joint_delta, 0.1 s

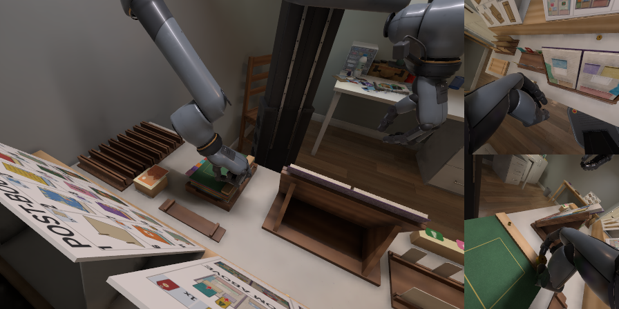R joints 13 77 -75 111 98 -13 -71, 273 -266 73, 0 0 -100, 23 97 0, 7, tips 17 29 107, 25 61 108, 6 45 63, -13 42 57. L joints -1 27 -52 134 3 -113 76, 307 86 271, -44 -8 -90, -83 -34 44, 10, tips 17 -33 124, 25 -60 124, 6 -61 125, -14 -61 121. Torso joints 931. Base. Camera 677 -337 513, -76 12 -64, 9 99 8

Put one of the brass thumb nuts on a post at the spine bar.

R499494501493502499496493t501504499i500494498m500500500r500500500 L500500500500500500500501t500500500i500500500m500501499r500500500 B500500500
